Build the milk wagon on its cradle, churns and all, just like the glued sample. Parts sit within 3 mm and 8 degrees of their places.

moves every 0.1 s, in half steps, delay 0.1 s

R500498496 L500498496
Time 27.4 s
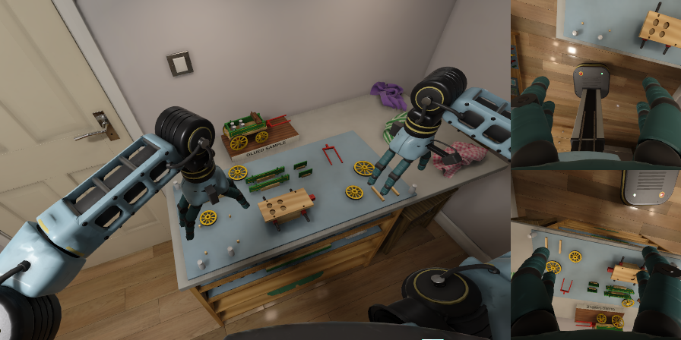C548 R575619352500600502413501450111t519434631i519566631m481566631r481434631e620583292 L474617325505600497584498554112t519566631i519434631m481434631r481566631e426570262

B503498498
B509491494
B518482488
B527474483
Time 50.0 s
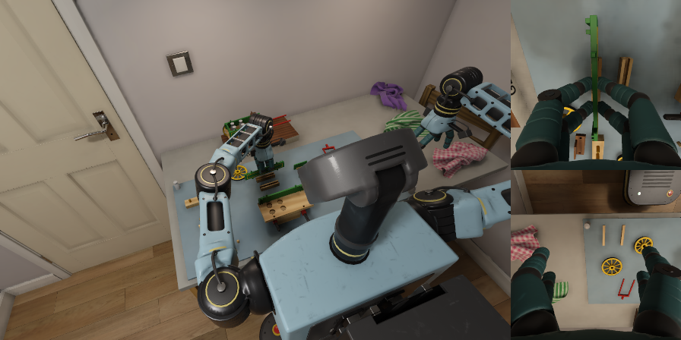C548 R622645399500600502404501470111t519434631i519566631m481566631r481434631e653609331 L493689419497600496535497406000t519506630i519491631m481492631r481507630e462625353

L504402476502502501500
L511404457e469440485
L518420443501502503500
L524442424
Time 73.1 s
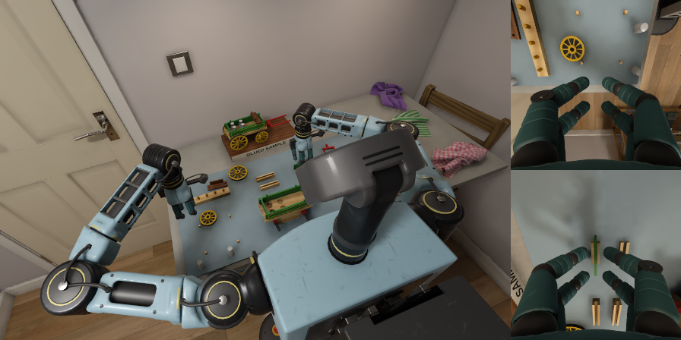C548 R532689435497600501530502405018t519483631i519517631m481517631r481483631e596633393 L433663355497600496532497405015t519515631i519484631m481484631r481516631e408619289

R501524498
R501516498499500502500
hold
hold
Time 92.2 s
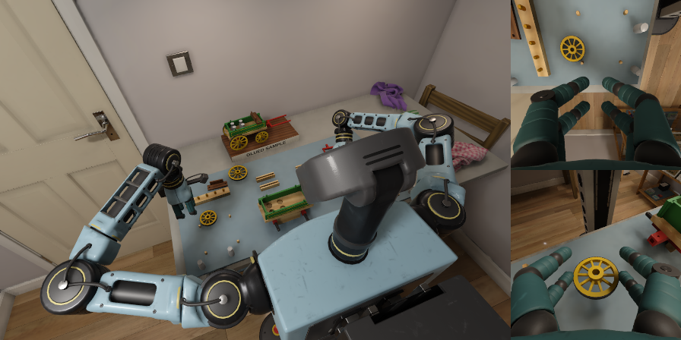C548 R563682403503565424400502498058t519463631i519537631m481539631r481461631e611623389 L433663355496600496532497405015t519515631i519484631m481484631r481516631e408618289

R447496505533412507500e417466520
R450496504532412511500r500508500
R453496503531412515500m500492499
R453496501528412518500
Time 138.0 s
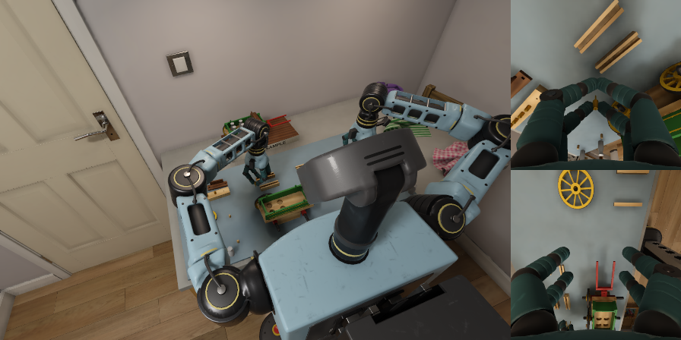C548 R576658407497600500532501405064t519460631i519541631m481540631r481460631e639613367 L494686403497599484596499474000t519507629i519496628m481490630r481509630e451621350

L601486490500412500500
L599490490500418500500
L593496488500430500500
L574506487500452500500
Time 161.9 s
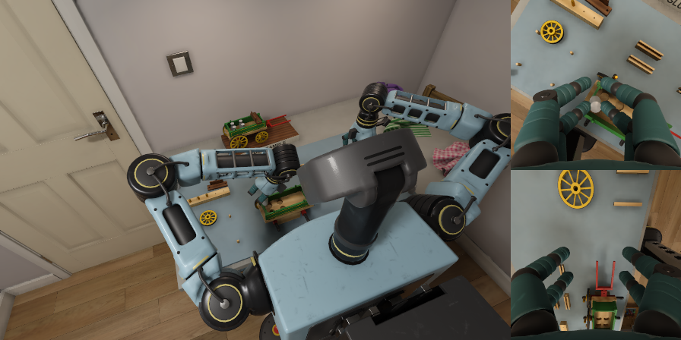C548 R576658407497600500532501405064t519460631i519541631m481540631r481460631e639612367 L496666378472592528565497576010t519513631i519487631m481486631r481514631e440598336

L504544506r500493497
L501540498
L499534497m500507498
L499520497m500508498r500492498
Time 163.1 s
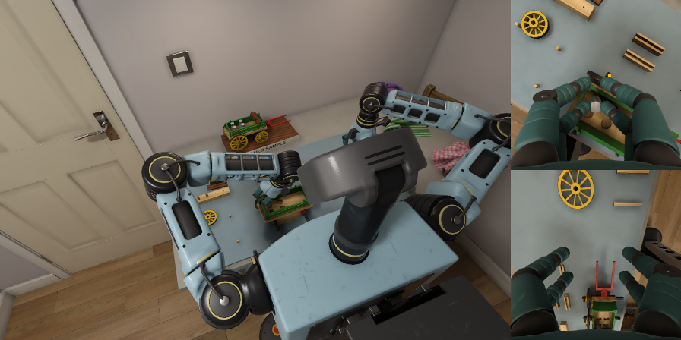C548 R576658407497600500532501405064t519460631i519541631m481540631r481460631e639612367 L498676381473592528565496576010t519513631i519487631m481486631r481513631e442602340

L496506499
L498506499
hold
Lr500491496
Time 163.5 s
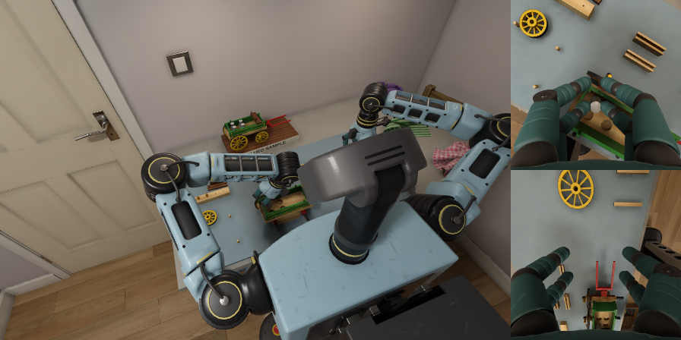C548 R576658407497600500532501405064t519460631i519541631m481540631r481460631e639612367 L498677382474592528565496576010t519513631i519487631m481486631r481514631e442603340

hold
Lm500510496
hold
hold
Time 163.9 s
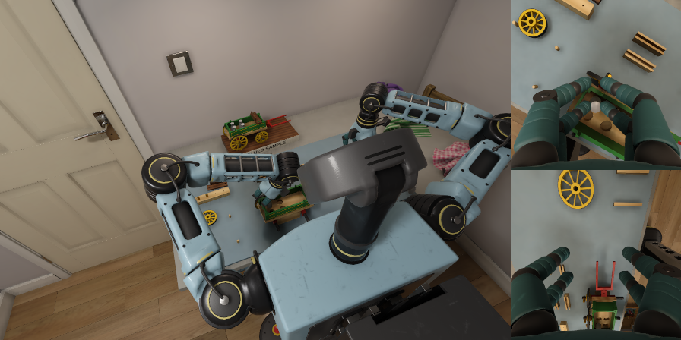C548 R576658407497600500532501405064t519460631i519541631m481540631r481460631e639612367 L498677382474592528565496576010t519513631i519487631m481486631r481513631e442603340

hold
L498498495
hold
hold
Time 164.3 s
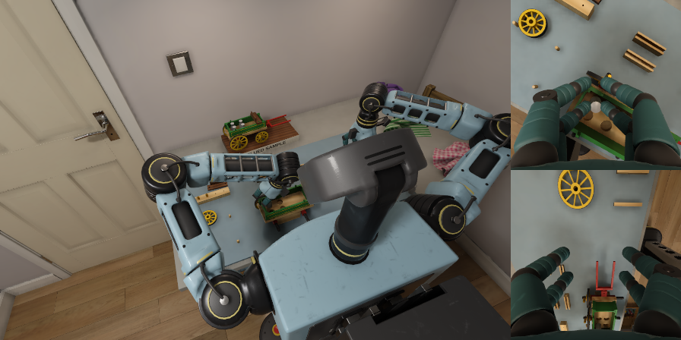C548 R576658407497600500532501405064t519460631i519541631m481540631r481460631e639612367 L498677382474592528565496576010t519513631i519487631m481487631r481514631e441603340

L499500497
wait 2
Lm500510496r500490496
L499500497498500499500
L501502498
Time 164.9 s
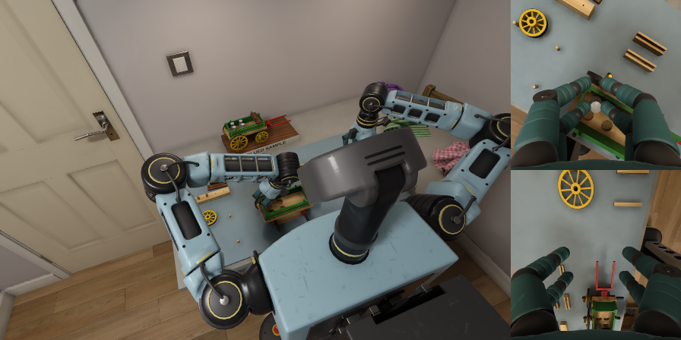C548 R576658407497600500532501405064t519460631i519541631m481540631r481460631e639612367 L498677381474592528565496576010t519513631i519487631m481487631r481514631e442603340

L500504500497500501500
hold
hold
hold
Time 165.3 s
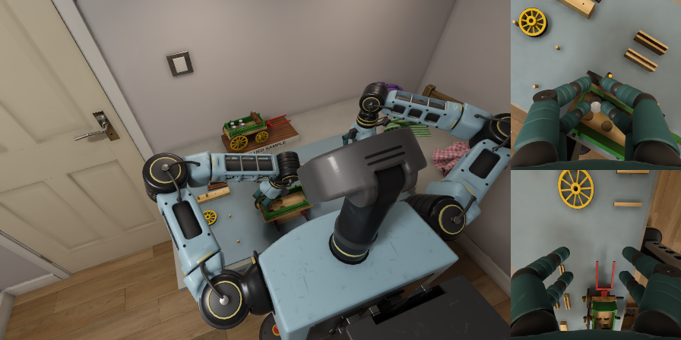C548 R576658407497600500532501405064t519460631i519541631m481540631r481460631e639612367 L498678382473593527565497576010t519513631i519487631m481487631r481514631e442603341

Lt500505500i500495500m500505497r500495497
Lt500507500i500493500m500502497r500498497
Lm500501497r500499497
Lm500500498r500500498
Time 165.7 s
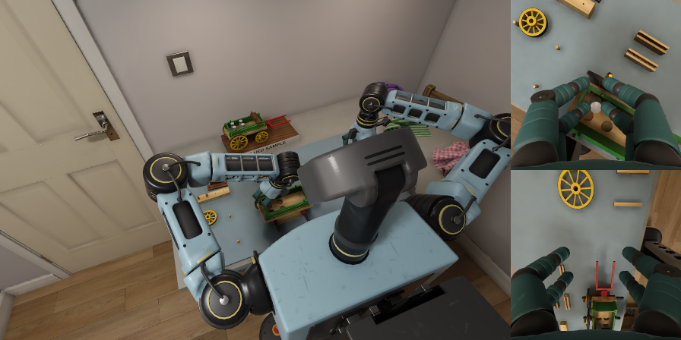C548 R576658407497600500532501405064t519460631i519541631m481540631r481460631e639612367 L498678382473592527565497576020t519518631i519482631m481486630r481514630e442603341

Lm500499499r500501499
Lm500498500r500501500
L499496496m500498500r500502501
L499486497m500496502r500504502
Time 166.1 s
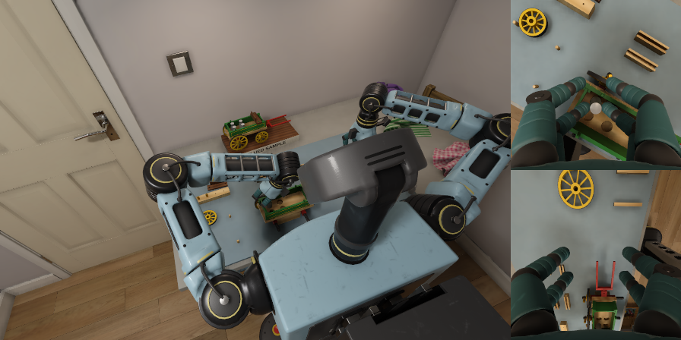C548 R576658407497600500532501405064t519460631i519541631m481540631r481460631e639612367 L498678382473592527565497576024t519520631i519480631m481484629r481516629e442603341

L499474497
L499464497
L499460497m500498501r500502501
L499470497
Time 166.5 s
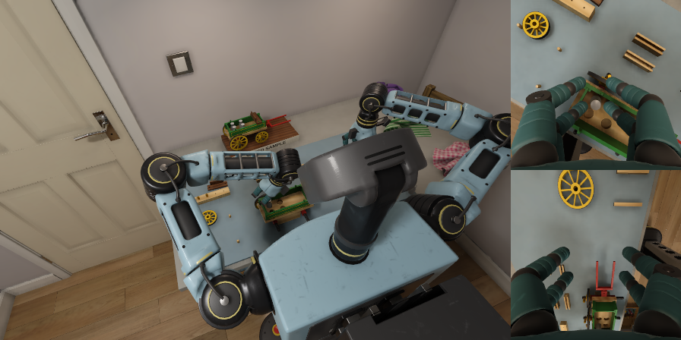C548 R576658407497600500532501405064t519460631i519541631m481540631r481460631e639612367 L498673382473592527565497576024t519520631i519480631m481481631r481519631e442601339

hold
hold
L498498499
hold
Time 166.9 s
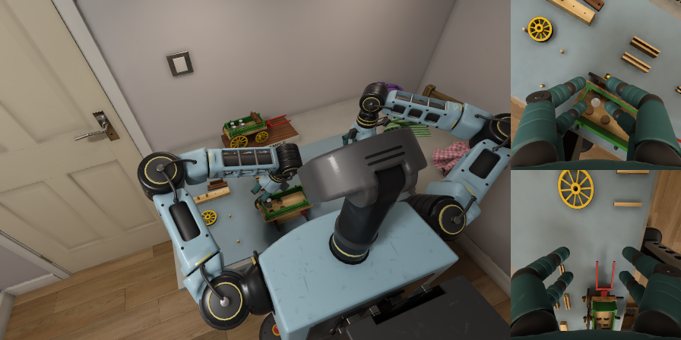C548 R576658407497600500532501405064t519460631i519541631m481540631r481460631e639612367 L498671382473592527565497576024t519520631i519480631m481480631r481520631e441600339

L497498497t500503500i500497500m500497500r500503500
L486502485500494500500
L472506471500484500500
L457510458500460500500
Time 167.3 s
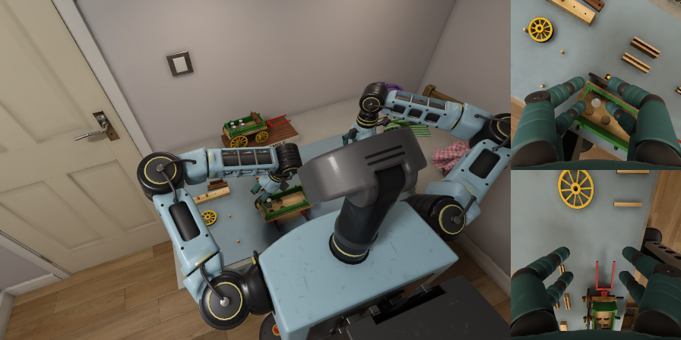C548 R576658407497600500532501405064t519460631i519541631m481540631r481460631e639612367 L497671381473592526564497577029t519523631i519478631m481478631r481522631e440600338

L449510453500434500500e486496487
L447512450500414500500
L451510451500406500500
L451512451500402500500
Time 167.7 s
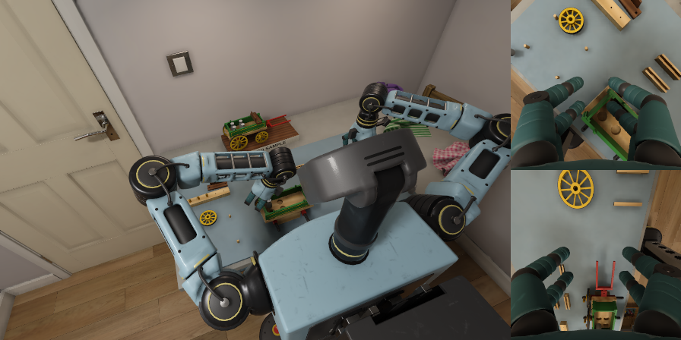C548 R576658407497600500532501405064t519460631i519541631m481540631r481460631e639612367 L487673374465593514530496595030t519523631i519477631m481477631r481523631e437600336

L450512453498400499500
L449512453497400501500
L449510453497400501500
L448510455499400502500e459508465
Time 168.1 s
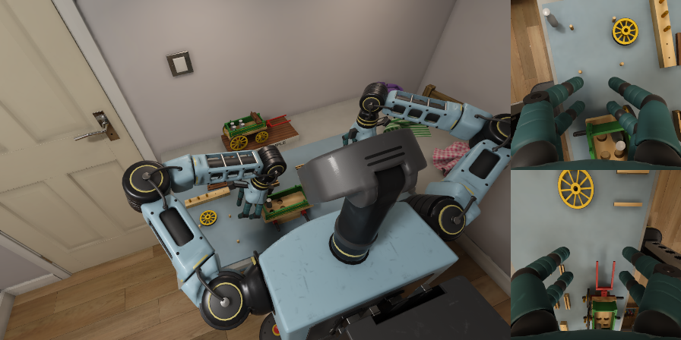C548 R576658407497600500532501405064t519460631i519541631m481540631r481460631e639612367 L476675366464593492472497596030t519523631i519477631m481477631r481523631e432602332

L448510455499400502500e454510457
L447510452497400501500e449512446
L447510450498400499500e446518437
L447512450498400499500e444520428
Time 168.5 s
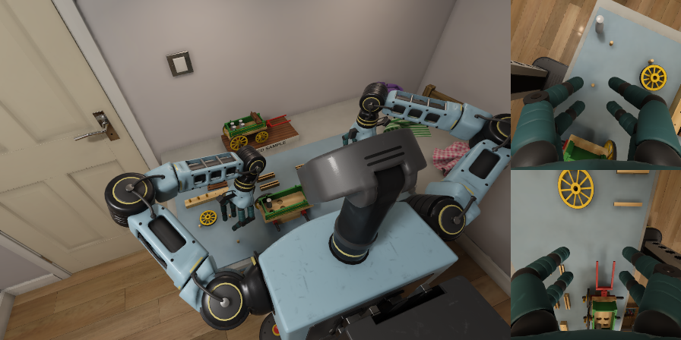C548 R576658407497600500532501405064t519460631i519541631m481540631r481460631e639612367 L465677357474593472422497563030t519523631i519477631m481477631r481523631e423604323

L449512451500400500500
L449512451499402502500
L449512451499402502500
L449512451498402499500
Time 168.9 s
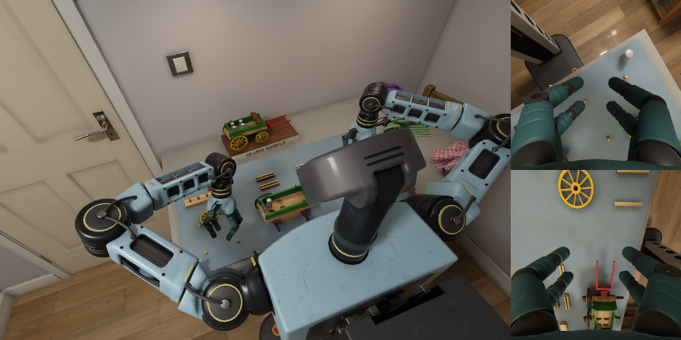C548 R576658407497600500532501405064t519460631i519541631m481540631r481460631e639612367 L455679347495593463400497507030t519523631i519477631m481477631r481523631e413609307

L449514453498402499500
L447516452498404499500
L445520450498406499500
L448526448500422500500
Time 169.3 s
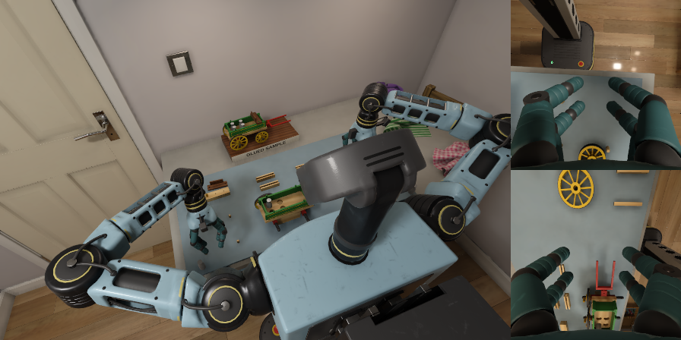C548 R575658407497600500532501405064t519460631i519541631m481540631r481460631e639612367 L446682336517592466414498450030t519523631i519477631m481477631r481523631e407620284

L452534450499444502500
L466538463499470502500
L482536479
L492524491499498502500
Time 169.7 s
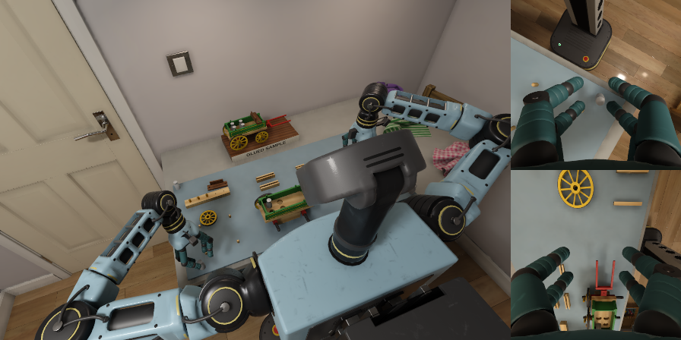C548 R575658407497600500532501405064t519460631i519541631m481540631r481460631e639612367 L439688328528592474434498425030t519523631i519477631m481477631r481523631e409629270

L499512496
L501504498499500502500
L501500498
hold
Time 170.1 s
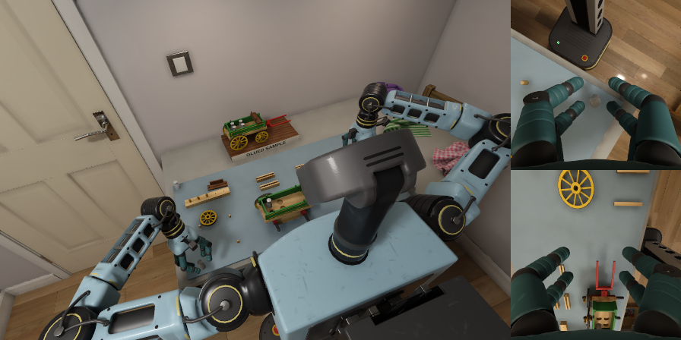C548 R575658407497600500532501405064t519460631i519541631m481540631r481460631e639612367 L439690327527592473435497424030t519523631i519477631m481477631r481523631e409629270

L501500498
L501508498
L503516499
L502520501
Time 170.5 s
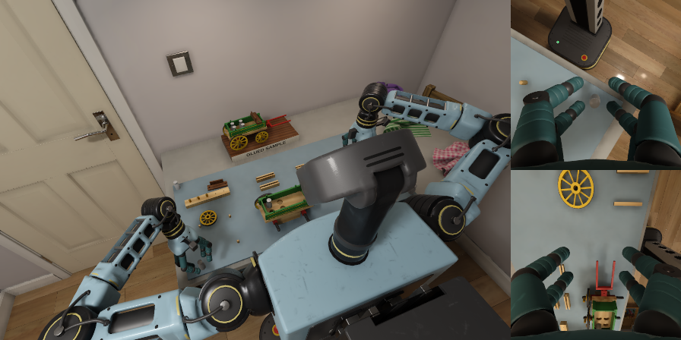C548 R575658407497600500532501405064t519460631i519541631m481540631r481460631e639612367 L439691327527592473435497424030t519523631i519477631m481477631r481523631e409629270

L502520501
L503514499
hold
hold
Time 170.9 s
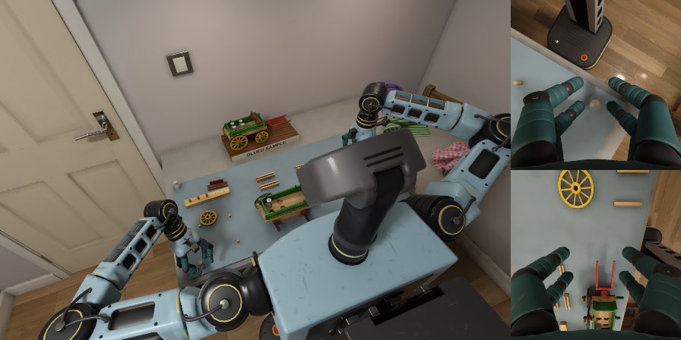C548 R575658407497600500532501405064t519460631i519541631m481540631r481460631e639612367 L439694327527592473435497424030t519523631i519477631m481477631r481523631e409629271

L501500498
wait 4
L503500499
hold
hold
hold
Lt500495500i500505500m500505500r500495500
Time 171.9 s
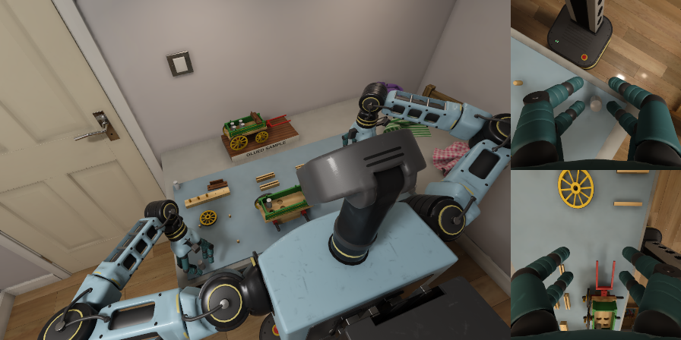C548 R575658407497600500532501405064t519460631i519541631m481540631r481460631e639612367 L439694327527592473435497424030t519523631i519477631m481477631r481523631e409629271

Lt500490500i500510500
Lt500495500i500505500m500505500r500494500
Lt500495500i500505500m500505500r500494500
Li500503500m500505500r500495500
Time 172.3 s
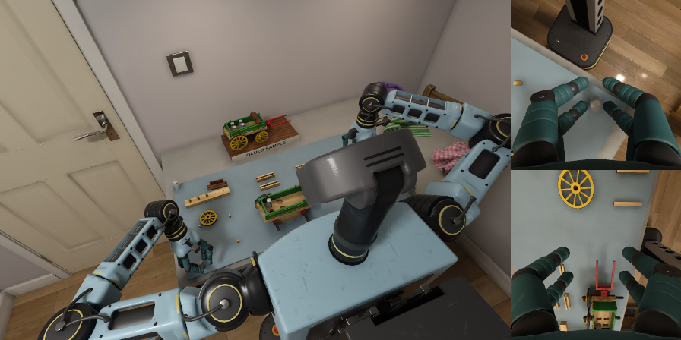C548 R575658407497600500532501405064t519460631i519541631m481540631r481460631e639612367 L439694327527592473435497424015t519516631i519484631m481483631r481517631e409629271

Lt500492497i500512496m500511496r500489496
Lt500499500i500502500m500503500r500498500
L503498499t500494497i500510496m500512495r500488495
L501490496t500489495i500516492m500521490r500478490
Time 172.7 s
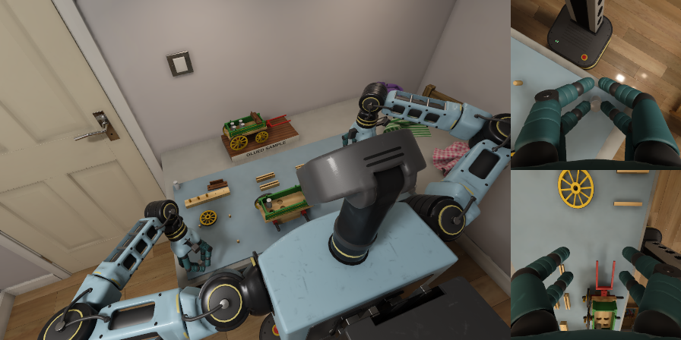C548 R575658407497600500532501405064t519460631i519541631m481540631r481460631e639612367 L439694327527592473435497424003t519510630i519491629m481486631r481514631e409629271

L501482496t500503501i500496501m500501500r500499500
L501472498t500506503i500492503
L501468498
L501474498i500496502m500502500
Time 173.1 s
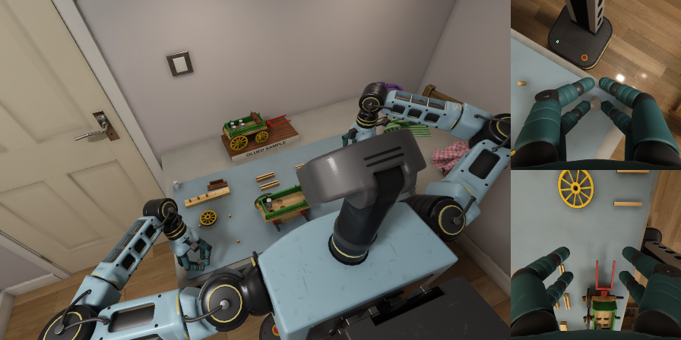C548 R575658407497600500532501405064t519460631i519541631m481540631r481460631e639612367 L439690327527592473435497424008t519512631i519489630m481485631r481514632e409629270

Lm500503500
Lr500498499
Lr500497499
Lm500504499
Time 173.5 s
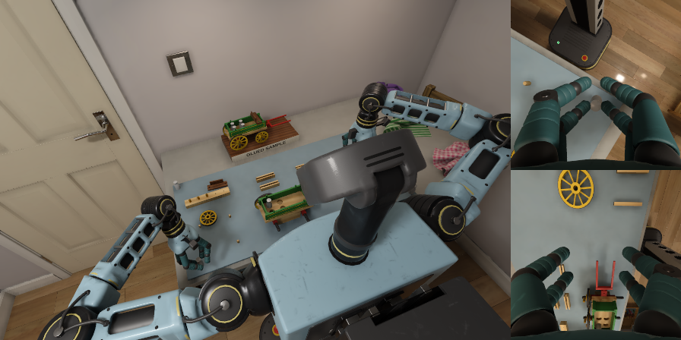C548 R575658407497600500532501405064t519460631i519541631m481540631r481460631e639612367 L439689327527592473435497424010t519513631i519487631m481485632r481515631e409629270

hold
L504498501m500504498r500496499
L516492510500502500500
L535482521500508500500m500504498
L563470539500524500500r500495499
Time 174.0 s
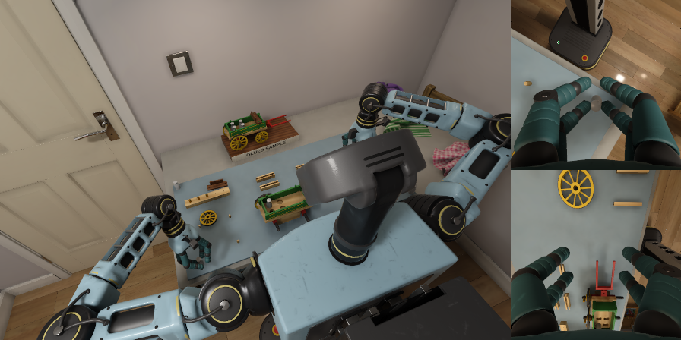C548 R575658407497600500532501405064t519460631i519541631m481540631r481460631e639612367 L440688328527592473434497425010t519513631i519487631m481486631r481515632e408627273

L586458557501542498500
L606448572501560496500m500504498r500495498
L620442581501572496500m500505498r500495498
L628440584501580496500
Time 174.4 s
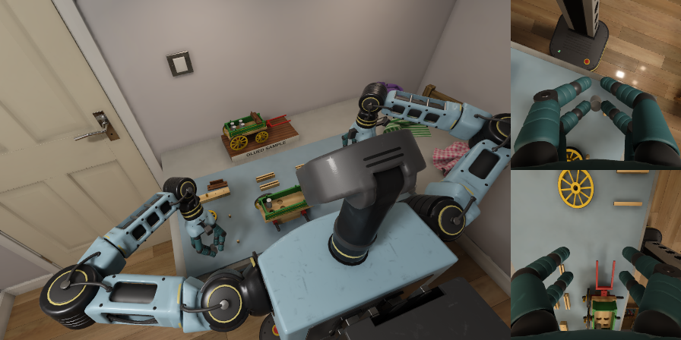C548 R575658407498600500532501405064t519460631i519541631m481540631r481460631e639612367 L452682337521592468420497440010t519513631i519487631m481486631r481514632e408618290

L630442583502582494500r500495498
L630444583502582494500r500494498
L627448580500578494500
L618458575500566494500m500506498
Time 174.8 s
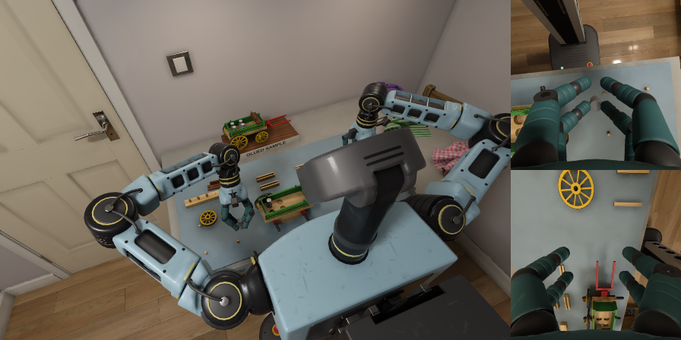C548 R576658407498600500532501405064t519460631i519541631m481540631r481460631e639612367 L476671356502592461400498491010t519513631i519487631m481486631r481514631e426606328

L607472564500548494500
L580498544501528496500
L552522526
L526538511r500493498
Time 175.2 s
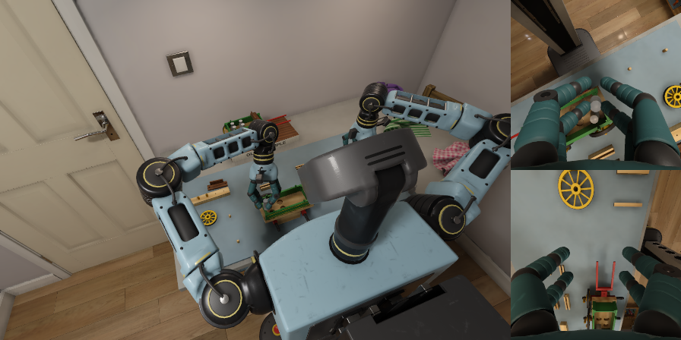C548 R576658407497600500532501405064t519460631i519541631m481540631r481460631e639612367 L492667368494592460401501517010t519513631i519487631m481486631r481514631e440605340

L508542503m500507498
L501538498503500499500r500493497
L499530497
L501520498
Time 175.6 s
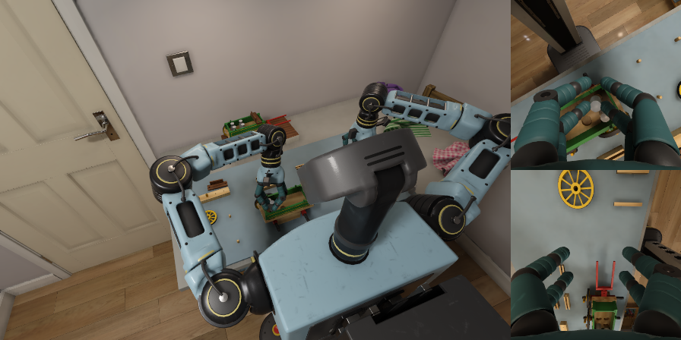C548 R576658407497600500532501405064t519460631i519541631m481540631r481460631e639612367 L495674369493592461402501519010t519513631i519487631m481486631r481514631e443609343

hold
L499502497m500508498
hold
hold
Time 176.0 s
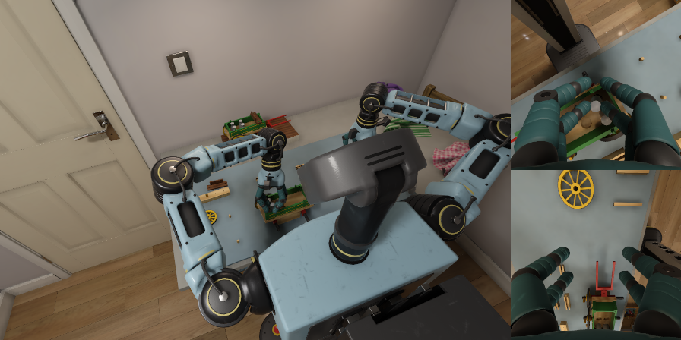C548 R576658407497600500532501405064t519460631i519541631m481540631r481460631e639612367 L496676369493592461402501519010t519513631i519487631m481486632r481514631e443609344

hold
Lm500508497
L497498497r500492498
hold
Lr500492497
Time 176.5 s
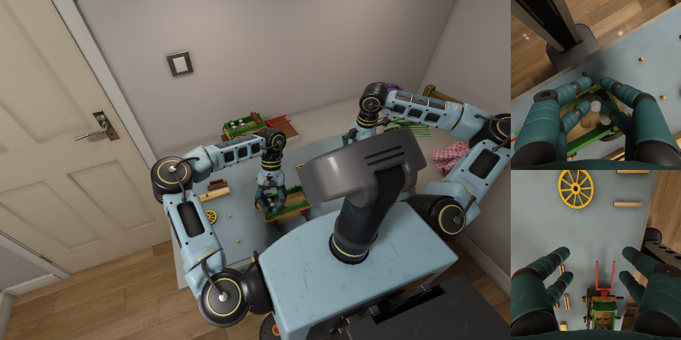C548 R576658407497600500532501405064t519460631i519541631m481540631r481460631e639612367 L495676369494592461402501519010t519513631i519487631m481487632r481514631e443609343

hold
hold
Lm500508496r500491497
L501502496499500502500
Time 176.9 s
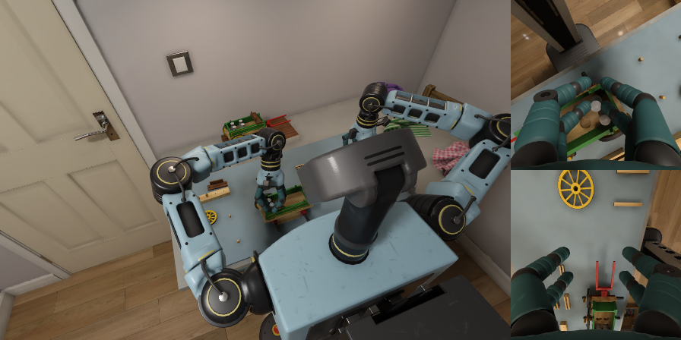C548 R576658407497600500532501405064t519460631i519541631m481540631r481460631e639612367 L495676369494592461402501519010t519513631i519487631m481486632r481514631e443609343

L501506496
L499508497m500509497
L499506497
hold
